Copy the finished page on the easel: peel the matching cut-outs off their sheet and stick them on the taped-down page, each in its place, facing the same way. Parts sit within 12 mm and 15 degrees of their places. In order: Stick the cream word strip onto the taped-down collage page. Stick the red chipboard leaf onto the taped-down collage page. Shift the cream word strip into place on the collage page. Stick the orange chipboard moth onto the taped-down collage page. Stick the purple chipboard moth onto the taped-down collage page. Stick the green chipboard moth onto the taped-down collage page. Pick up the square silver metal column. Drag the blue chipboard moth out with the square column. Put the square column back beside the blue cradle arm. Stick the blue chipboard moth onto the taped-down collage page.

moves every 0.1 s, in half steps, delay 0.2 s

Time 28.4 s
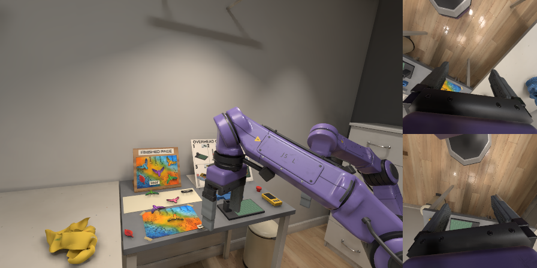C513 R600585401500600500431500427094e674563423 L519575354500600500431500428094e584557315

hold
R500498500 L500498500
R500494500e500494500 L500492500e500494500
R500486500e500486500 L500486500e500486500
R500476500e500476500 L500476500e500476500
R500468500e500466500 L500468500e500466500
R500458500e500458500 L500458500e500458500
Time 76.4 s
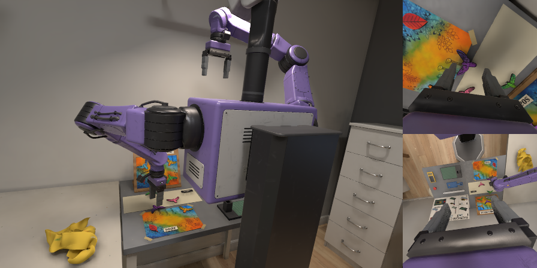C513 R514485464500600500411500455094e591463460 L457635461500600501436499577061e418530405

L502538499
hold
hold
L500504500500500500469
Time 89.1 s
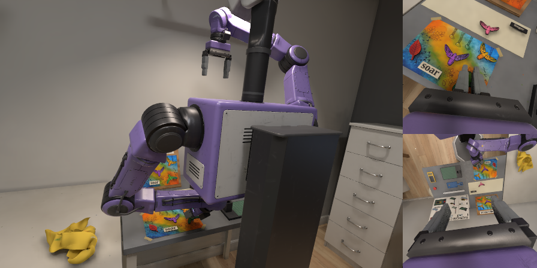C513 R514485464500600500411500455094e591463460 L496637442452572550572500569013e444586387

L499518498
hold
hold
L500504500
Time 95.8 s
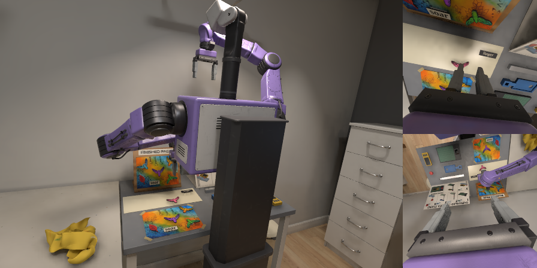C513 R503485504500600500410500457094e580463499 L477612495500600499590500543030e414562442

L452456631485506492500e537468574
L451468633482504492500e546468577
L455486613482502492500e549478569
L464498590485500492500e547484557
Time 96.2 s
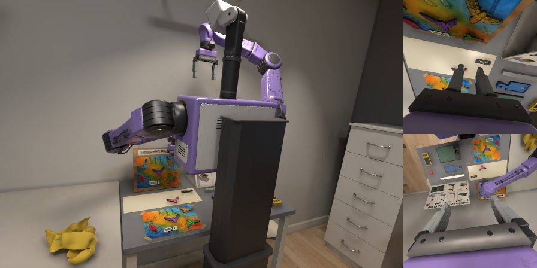C513 R503485504500600500410500457094e580463499 L472606511503600493591501541030e418557452

L476504555e533492535
L487502527495500497500e519498518
L495502510e508500506
hold
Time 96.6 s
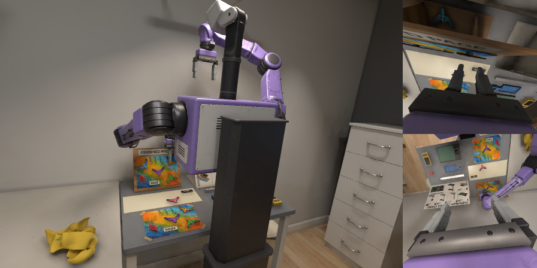C513 R503485505500600500410500456094e580463499 L466605525507599484591500541030e424555459

hold
hold
R500520497501498502460 L486498493503500500500
R500542494503496503460 L466496485504502502500
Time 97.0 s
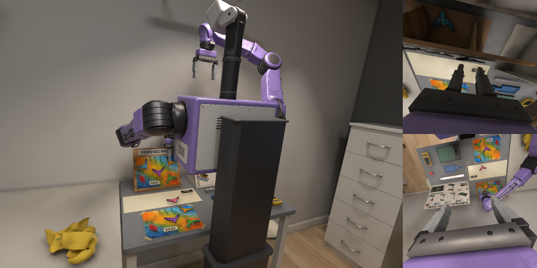C513 R503485504500600500410500457094e580463499 L466605526507598484591500540030e425555459

R501582492505492503460 L433490471505502503500e452500454
R499616487507488505485 L404488459507504502500e436498436
R501646483508486506500 L375484450508506503500e426496418
R501662480509484508500 L359482448510506505500e426492408
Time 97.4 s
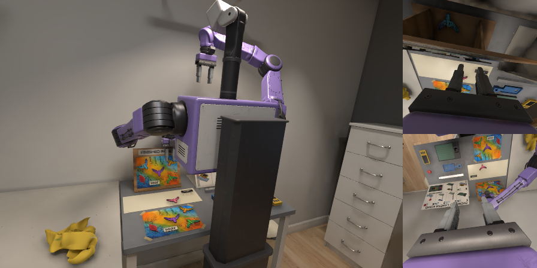C513 R503495504499600502411500454046e583466503 L458604522506599486592500539030e419555454

R502670477511484509500 L356480450510506505500e433490407
R502674477511482509500 L363482455510506505500e444488414
R503676479509482511500 L385484465e459490432
R503676479509482511500 L411490474505504503500
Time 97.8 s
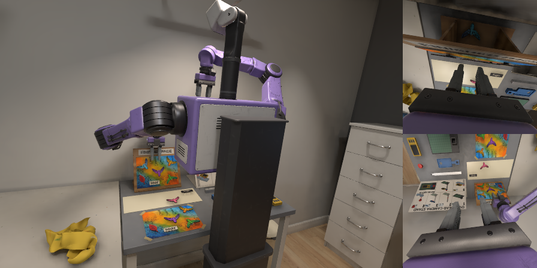C513 R503523501494599509416499445046e588475513 L435601514503600492593500536030e408554440

R503676479509482511500 L446494486
R503676479511482509500
R503674479511482509500
R503674479511482509500
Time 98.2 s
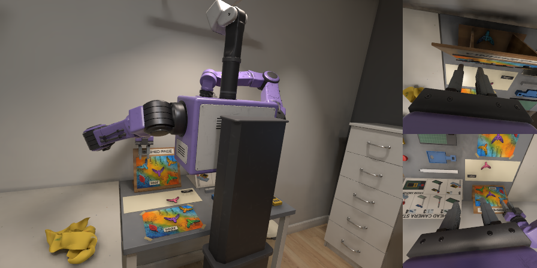C513 R503547498488599513421499439046e587483520 L426600512502600494594500535030e405553434

R502674477511482509500 L499500498
R502676477511482509500
R502676477511482509500
R503674479511482509500e416570528
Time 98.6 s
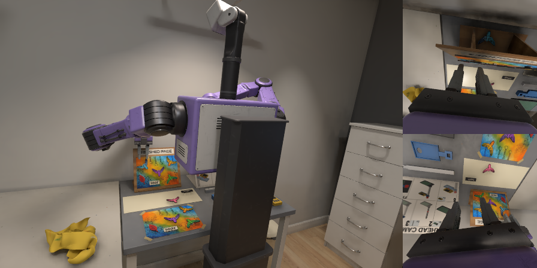C513 R503574495483597517427499432046e580491525 L426600512502600494594500535030e405553434

R503668479511482509500e409580523
R503658482511484509500e414586519
R501632486509486508500
R501600492508490506500
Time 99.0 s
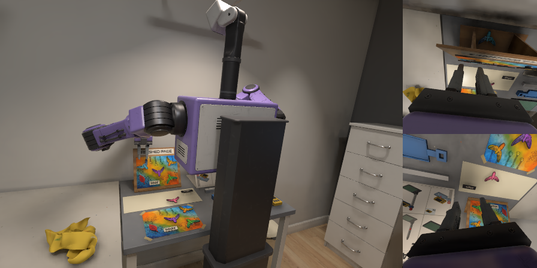C513 R503600492477595520433499425046e567502529 L426600512502600494594500535030e405553434

R500562494
hold
hold
hold
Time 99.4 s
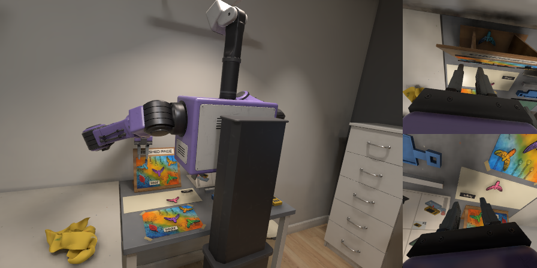C513 R503612490474594522437500423046e560510530 L426600512502600494594500535030e405553434

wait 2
R497500500498500501500
R490500498498498504500
R478498496496496511500e499498498
R461494489494492518500e490492495
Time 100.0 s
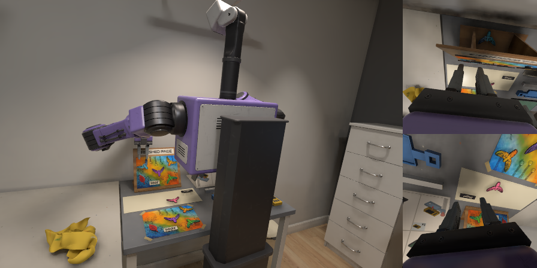C513 R503613490473594522437500423046e559510530 L426600512502600494594500535030e405553434

R443492480490486525500e486486493
R427486471485480532500e485486492
R418482457482474537500e481484490
R416478443476468539500e480484489
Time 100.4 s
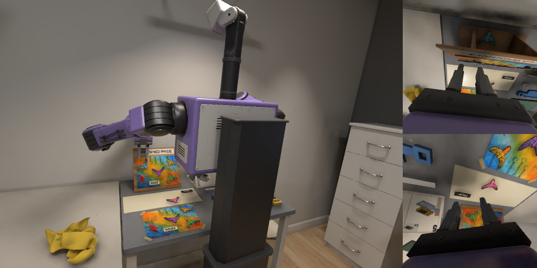C513 R497612488464592517441492420046e558509529 L426600512502600494594500535030e405553434

R420476426470460539500e474480485
R434474412465452533500e476478484
R456478400463442524500e473476481
R485484394462434512500e472474480
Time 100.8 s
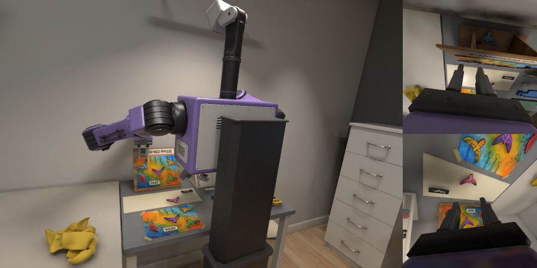C513 R484609480445584499458471414046e554506527 L426600512502600494594500535030e405553434

R519494396463428497500e470474478
R556508409470424481500e468472475
R590522433481422466500e468472472
R619534466493422453500e467472471
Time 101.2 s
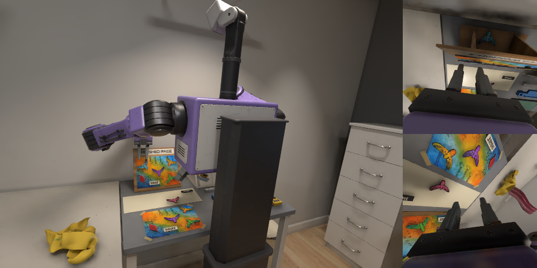C513 R481607464446576465490452413046e549502524 L426600512502600494594500535030e405553434

R639544504507424441500e467474471
R650546547523430432500e467474468
R650542587536436429500e467476468
R640532622550442430500e468476467
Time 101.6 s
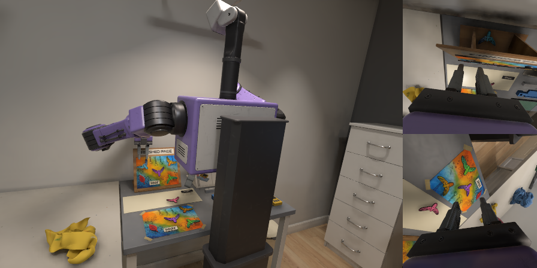C513 R498612458482583446513448416046e544498520 L426600512502600494594500535030e405553434

R626520648560448435500e470478468
R603506662565454441500e471478467
R580490666569460448500e472482468
R560478660567466458500e475484471
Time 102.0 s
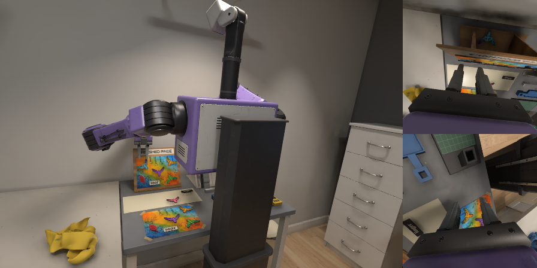C513 R519617475527591469524462410046e540494515 L426600512502600494594500535030e405553434

R541470645563472466500e479488476
R527468622554476474500e483490480
R516472595544482480500e486494483
R508478564531488487500e490496488
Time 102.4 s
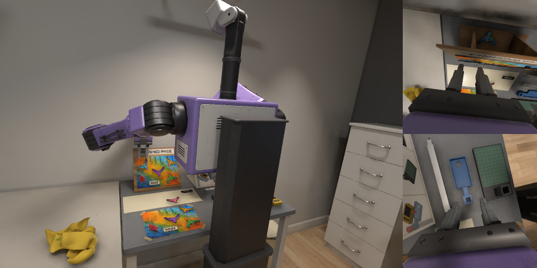C513 R528614498549587506534487407046e538492512 L426600512502600494594500535030e405553434

R504486539
R502494517509496498500
R501498507
hold
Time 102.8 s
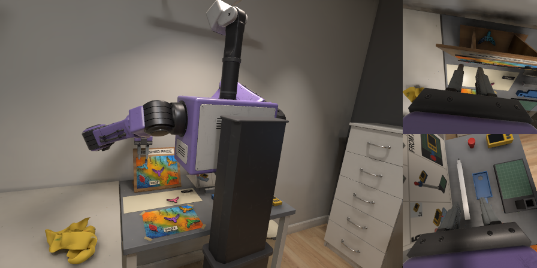C513 R530611508554581522539499408046e537492511 L426600512502600494594500535030e405553434

hold
R494516502502500496500
R488538508505500490500e472550508
R478570514507500483500e463596521
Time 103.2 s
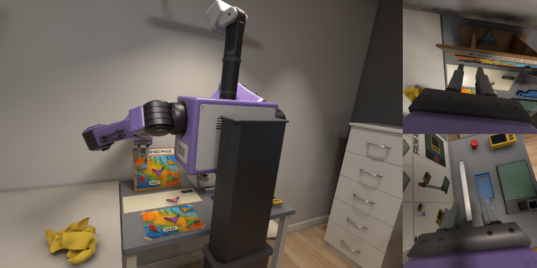C513 R530611509554581524540500408046e536492510 L426600512502600494594500535030e405553434

R470592518510500478500e462636530 L500500500
R470594518509500479500e471642528
R475580514508500482500e479628518
R485552507506498489500e491584511
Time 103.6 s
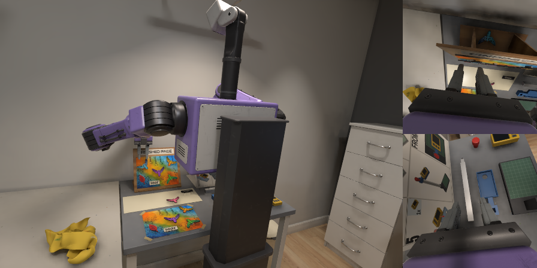C513 R527620511560575526540500408046e530509514 L426600512502600494594500535030e405553434

Re495544504
hold
R500504500
hold
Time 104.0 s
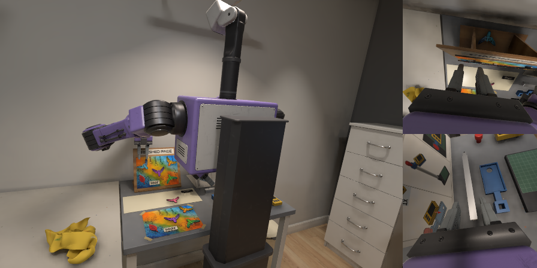C513 R524629512565570529540500408046e529519515 L426600512502600494594500535030e405553434

hold
hold
hold
R499522498e501528504
R497544497e506552510
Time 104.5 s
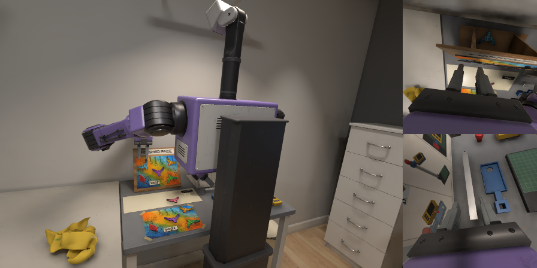C513 R524629512565570529541500409046e529519515 L426600512502600494594500535030e405553434

R499564496e508574509
R500568497e507574505
R500550497e510554505
hold
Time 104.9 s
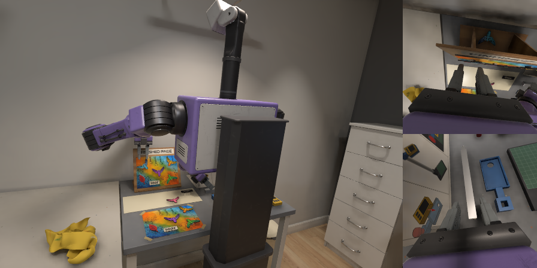C513 R524637512565570529540500409046e530528516 L426600512502600494594500535030e405553434

hold
R500504500500500500460
R500502500500500500460
R500502500500500500469
